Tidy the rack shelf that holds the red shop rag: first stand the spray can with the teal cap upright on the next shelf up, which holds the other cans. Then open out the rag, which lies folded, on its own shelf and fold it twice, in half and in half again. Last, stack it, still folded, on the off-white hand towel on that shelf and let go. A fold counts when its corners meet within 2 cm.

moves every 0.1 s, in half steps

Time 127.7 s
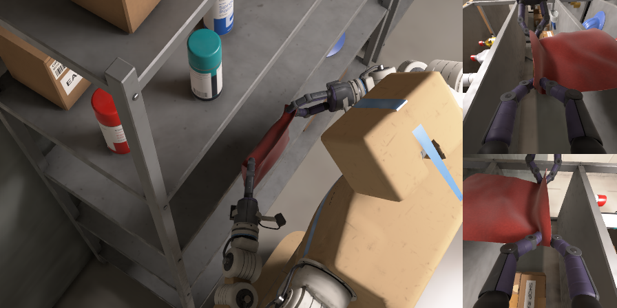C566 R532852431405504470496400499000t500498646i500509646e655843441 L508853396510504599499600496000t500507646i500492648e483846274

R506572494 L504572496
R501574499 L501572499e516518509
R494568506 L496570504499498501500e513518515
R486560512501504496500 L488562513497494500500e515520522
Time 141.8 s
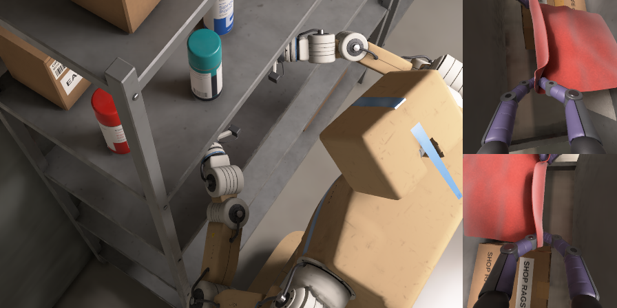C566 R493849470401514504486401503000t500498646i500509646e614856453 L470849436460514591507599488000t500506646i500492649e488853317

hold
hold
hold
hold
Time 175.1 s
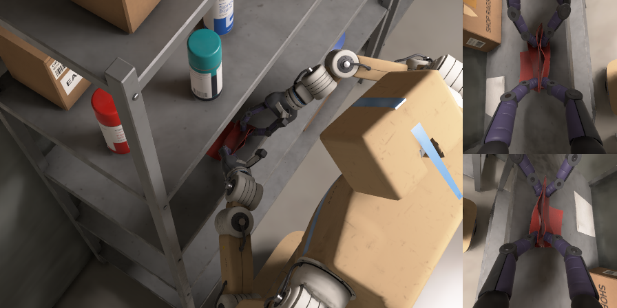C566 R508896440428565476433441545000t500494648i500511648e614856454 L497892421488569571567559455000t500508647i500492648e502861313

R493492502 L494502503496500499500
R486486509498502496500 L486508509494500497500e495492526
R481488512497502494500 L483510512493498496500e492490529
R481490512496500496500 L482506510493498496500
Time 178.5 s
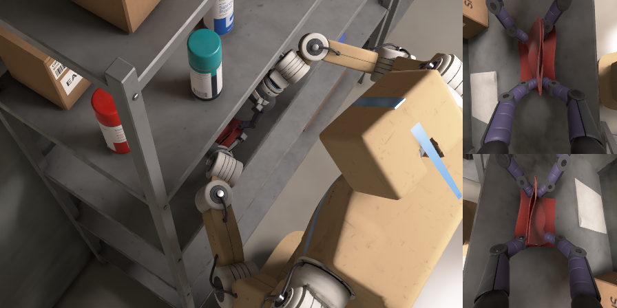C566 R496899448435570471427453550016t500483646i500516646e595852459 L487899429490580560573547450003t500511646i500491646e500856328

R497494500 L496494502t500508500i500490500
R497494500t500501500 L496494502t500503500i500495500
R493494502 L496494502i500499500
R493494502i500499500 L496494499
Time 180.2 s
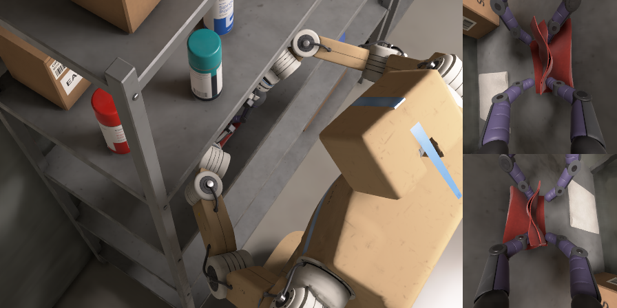C566 R489898452433569473428450549017t500483646i500517646e590850460 L478898435488578562572550451018t500518646i500483646e497851333

R478496512504500507500 L479498513504498507500
R479496510506500508500 L479498513504500507500
R479492510506500508500 L478496512506500508500
R483484512507500510500 L479488510507500510500
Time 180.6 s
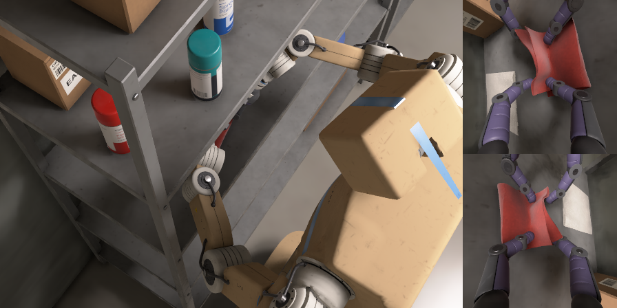C566 R485898455430567475431445547017t500483646i500517646e587849460 L473898439484575564569555453018t500518646i500483646e495849335

R492468512510502515500 L483472500510500515500
R506456511513502518500 L487456490513500518500
R522448512512500517500 L496450475512500517500e481512459
R531450510509500514500 L502450466512500514500
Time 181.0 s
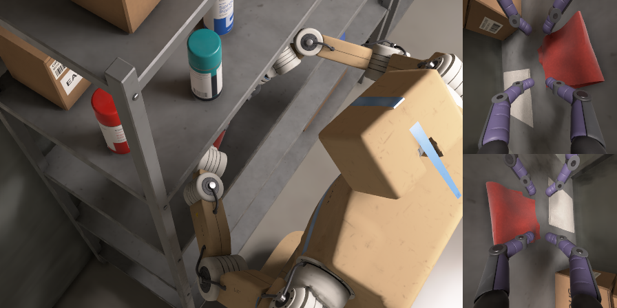C566 R485890459422560481438434542017t500483646i500517646e594850461 L470890438476567570562566458018t500518646i500483646e492851329

R523468505506500508500 L504468476
L501488490503500503500
hold
hold
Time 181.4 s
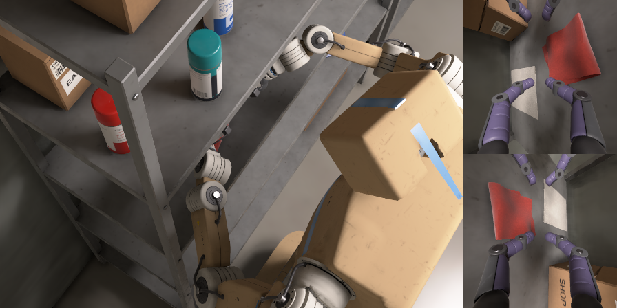C566 R488886460420558482441430540017t500483646i500517646e598850462 L470886435473564572559570460018t500518646i500483646e491852325

R493500490489510497500t500504500i500496500 L505500469506502506500t500501500i500499500
R485502486476520494500 L512502437513504510500
R483502481471524492500t500504500 L514504425516506512500
R483500481473524494500i500498499 L512506426516508512500
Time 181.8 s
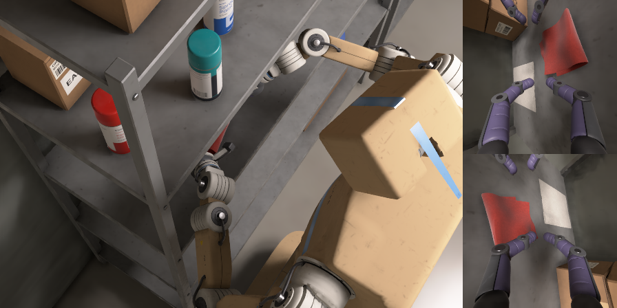C566 R485887458420558483444440557010t500487646i500513646e595852459 L472887425472557577554576463020t500519646i500482646e490856312

R481502485473526494500t500509497i500487495 L514506427516508512500
R481502485473526494500t500503499i500496499 L514506433514506511500
R483502483474524492500t500509496i500487495 L509502459509504508500
R481502485474524492500t500500501i500502501
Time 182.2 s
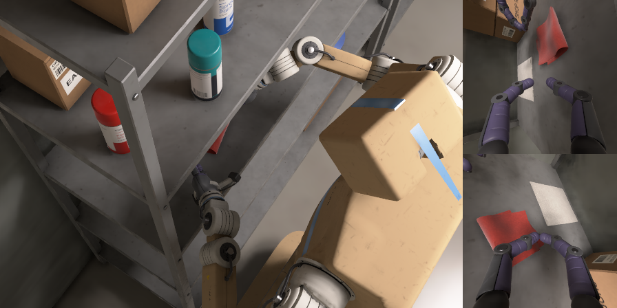C566 R481888455421559486454456577000t500492644i500506644e590855454 L474888412472548583547582468020t500519646i500482646e491858296

R481502488473526494500t500505499i500494498
R483502486473526494500t500496502i500505503
R483502483471524492500
R483502483473524494500
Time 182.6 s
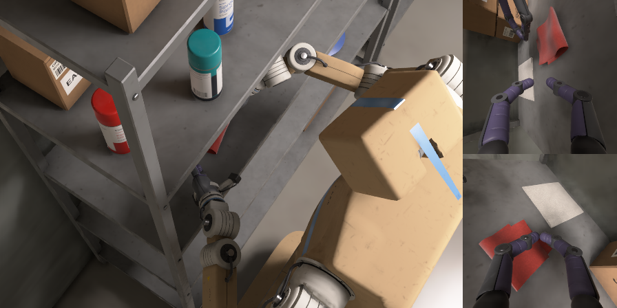C566 R476889452422561488468476592002t500490646i500509646e585856448 L474888412471548583546583468020t500519646i500482646e491858295

R483504483473526494500
R484506485474526492500
R484510485474524492500
R484516485473524494500
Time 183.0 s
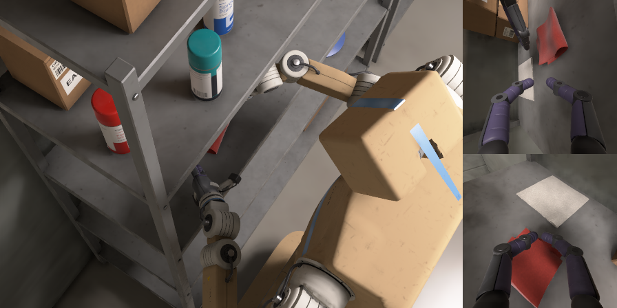C566 R472891449423563490485497599005t500489646i500510646e581857443 L474888412471548583546583468020t500519646i500482646e491858295

R484518485473524494500
R484518485474524492500
R485520486479522494500
R488526489483518495500
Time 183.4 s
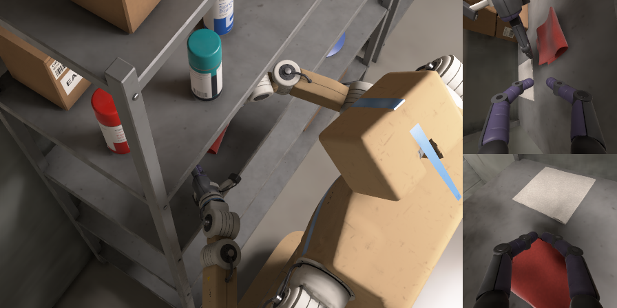C566 R468896446425565491503517599005t500489646i500510646e576857437 L474888412471548583546583468020t500519646i500482646e491858295

R494532492
R500534494497504500500
R503522497
hold
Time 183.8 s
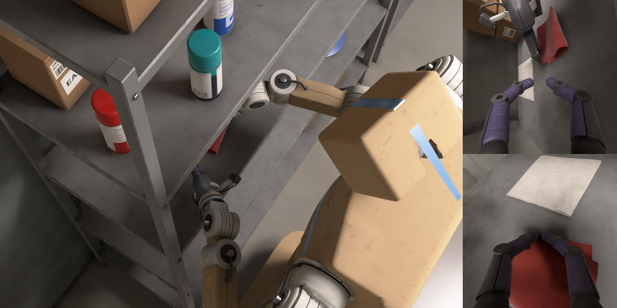C566 R467903445425566491507522597005t500489646i500510646e575858435 L474888412471548583546583468020t500519646i500482646e491858295

hold
hold
L501498499
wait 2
R503494500 L503498500
hold
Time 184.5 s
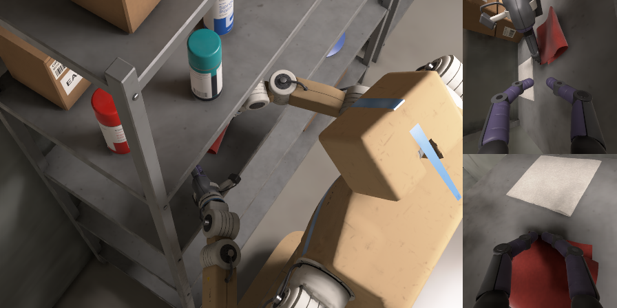C566 R467903445425565491507521597005t500489646i500510646e575858435 L474888412471548583546583468020t500519646i500482646e491858295

hold
hold
R501498499
R501500499
hold
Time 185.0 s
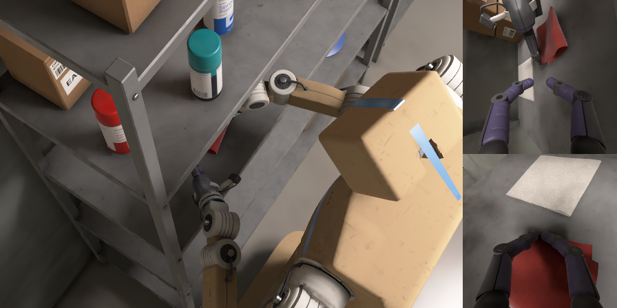C566 R467903445425566491507521597005t500489646i500510646e575858435 L474888412471548583546583468020t500519646i500482646e491858296

R503500500
hold
hold
hold
R507498496i500501500
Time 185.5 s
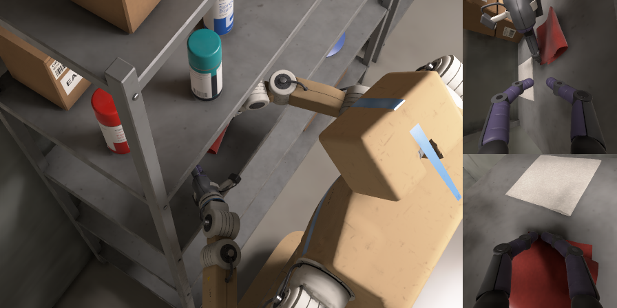C566 R467903445425565491507521597005t500489646i500510646e575857435 L474888412471548583546583468020t500519646i500482646e491858296

R518500490
R525500488i500502501
R528500488i500502501
R528500488
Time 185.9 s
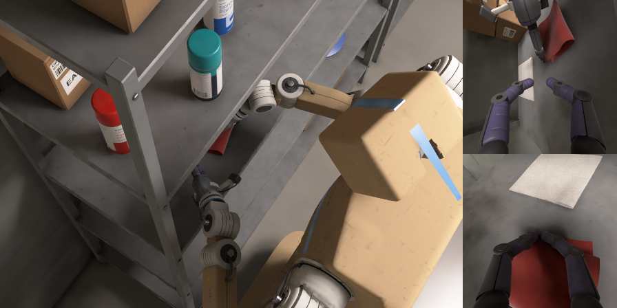C566 R472904443425565492507521597005t500488646i500510646e580860433 L474888412472548583546583468020t500519646i500482646e491858296

R528500488 L503498500
R522500491i500502501
hold
hold
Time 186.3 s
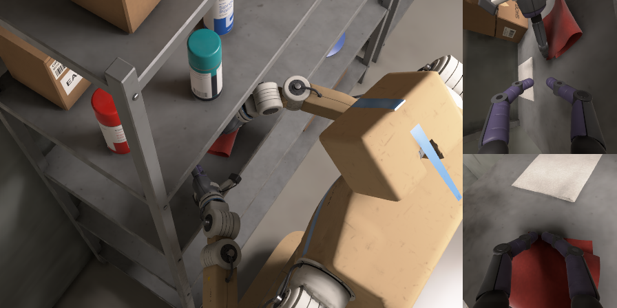C566 R475904441425565492508521597005t500488646i500510646e584862432 L474888412471548583546583468020t500519646i500482646e491858296

hold
R501500490500494500500
R499500475500486500500i500503501
R499500466499482499500
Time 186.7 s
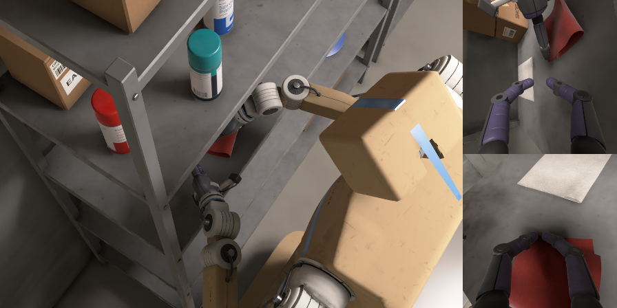C566 R475903438425565487501521598006t500488646i500511647e583862432 L474888413471548583546583468020t500519646i500482646e491858296

R500500462499482499500
R502500460500480500500
R503500462500480500500
R505500472499486499500i500501501
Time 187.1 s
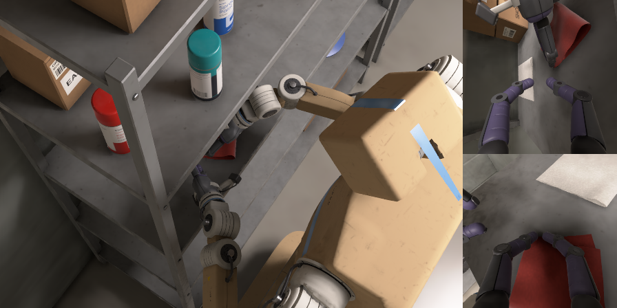C566 R475903431428565477489521597007t500488646i500512647e581861432 L474888412471548583546583468020t500519646i500482646e491858296

R504500484499492499500
hold
hold
hold
R503486500i500500501 L508500497501494484500t500496500i500504500
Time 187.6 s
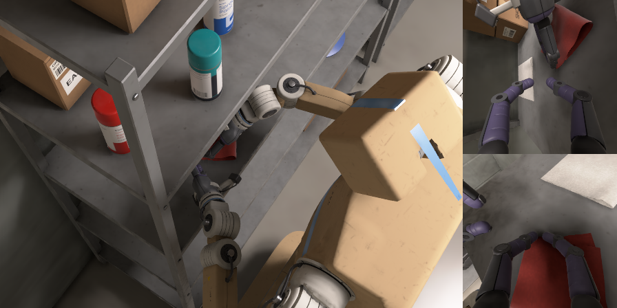C566 R475903430428565476487521597007t500488646i500512647e580860433 L474888412471548583546583468020t500519646i500482646e491858296

R503472503i500500501 L516504498503490470500
R502468513500496500500i500499499 L518504498503488465500t500496500i500504500
R502476521501490501500 L518504498502488466500t500496500i500505500
R502484530500486500500i500499499 L518506498502486466500t500494498i500508497
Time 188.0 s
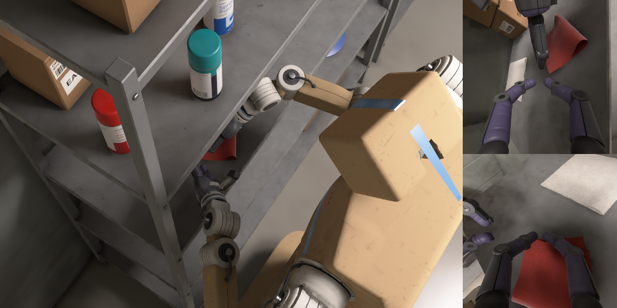C566 R475899432429566474485521597006t500488646i500512647e579859435 L477889412476552582565572474012t500514646i500486646e494859296

R502488535500484500500 L518506498503486465500t500498500i500503500
R504496528500486500500 L518504498503488465500t500493498i500510496e504500507
R505506515500490500500 L517504497502488466500t500502501i500497501
R503512506 L517506497502488466500t500495498i500507497
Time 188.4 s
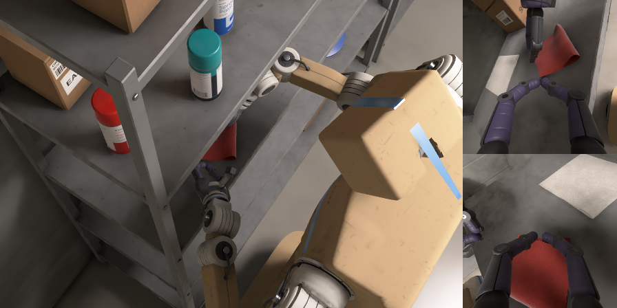C566 R475898438432566467474521594006t500488646i500511647e575854442 L481891412483556581585550484000t500509645i500493644e496860297

R504516501 L518506498502488463500t500503501i500496502
R503510500 L523508502502488463500t500502501
L526512508502488466500
L530518515502486466500
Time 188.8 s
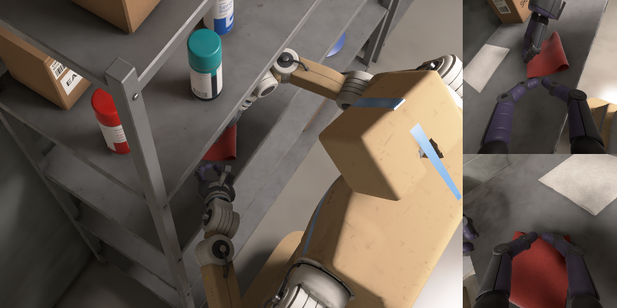C566 R476901438432566466474521594006t500488646i500511647e575854443 L486894413491558581597525493004t500511646i500490646e499861299

L533522518502486466500
L533522518502488469500
L527522518502490474500
L519526515501496484500
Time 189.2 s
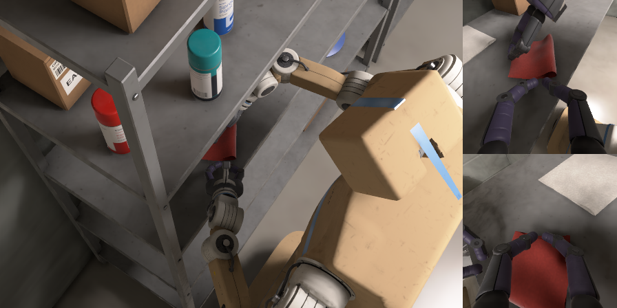C566 R476901438432566467474521594006t500488646i500511647e575854443 L492899416497559581600504501005t500511646i500490646e505864303

L509526511
L503516506
L500504500
hold
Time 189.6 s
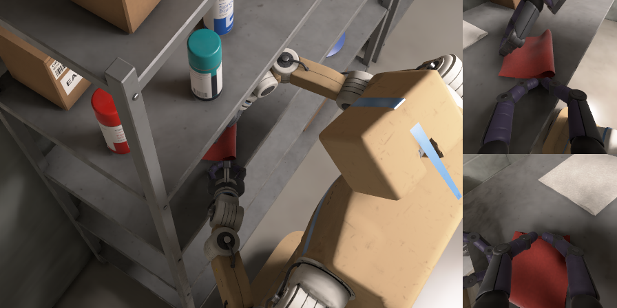C566 R476901438432566467474521594006t500488646i500511647e575854443 L493903419499559581600499502005t500511646i500490646e506864305

hold
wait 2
R499498510
R496498521
R495500526
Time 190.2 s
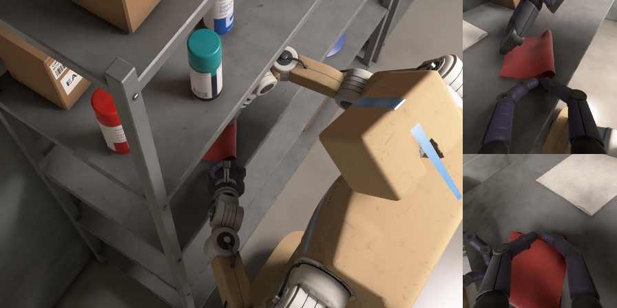C566 R475901440432566466474521594006t500488646i500511647e574853444 L493903419499559581600499502005t500511646i500490646e506864305

R498502523
R499504513
R501508501
R501506499
